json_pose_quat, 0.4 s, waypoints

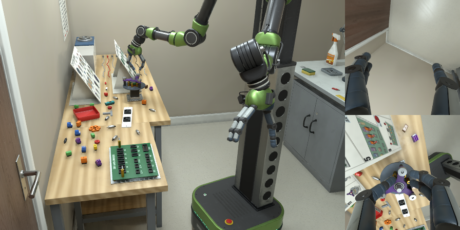R 398 -636 988, -7 4 -100, -87 49 8, 28, tips 0 -23 144, 12 22 146, -12 22 146. L 532 685 1181, 33 34 -88, -94 6 -33, 126, tips 0 75 145, 12 -74 147, -12 -74 147. Base. Camera 1102 1327 1654, -40 -81 -43, -90 44 1
{"right": {"position": [0.398, -0.636, 0.988], "rotation": [0.021, 0.503, -0.863, -0.037], "gripper": 0.028, "thumb": [0.000, -0.023, 0.144], "index": [0.012, 0.022, 0.146], "middle": [-0.012, 0.022, 0.146]}, "left": {"position": [0.532, 0.685, 1.181], "rotation": [0.247, -0.684, 0.686, 0.004], "gripper": 0.126, "thumb": [0.000, 0.075, 0.145], "index": [0.012, -0.074, 0.147], "middle": [-0.012, -0.074, 0.147]}, "base": [0.000, 0.000, 0.000]}

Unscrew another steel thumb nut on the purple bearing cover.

{"right": {"position": [0.398, -0.635, 0.950], "rotation": [0.017, 0.503, -0.864, -0.031], "gripper": 0.034, "thumb": [0.000, -0.026, 0.146], "index": [0.012, 0.025, 0.146], "middle": [-0.012, 0.025, 0.146]}}
